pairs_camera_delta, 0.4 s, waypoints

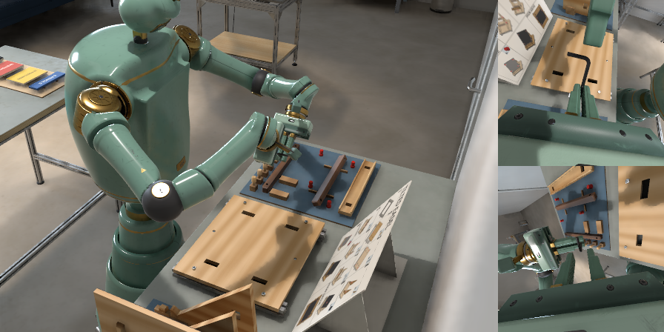R 76 -41 1442, 24 21 95, -31 94 -13, 24. L 97 -26 1524, -31 94 -13, -91 -26 33, 5. Base. Camera 1037, 2 -82 -56

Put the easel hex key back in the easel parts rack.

R: position x=-13 y=+13 z=-22 rotation rx=-4.8 ry=+0.7 rz=+0.0 grip=+15 | L: position x=+3 y=+3 z=+14 rotation rx=+3.1 ry=+1.0 rz=-1.3 grip=+1 | base forward=+0 left=+0 turn_left=+0.0
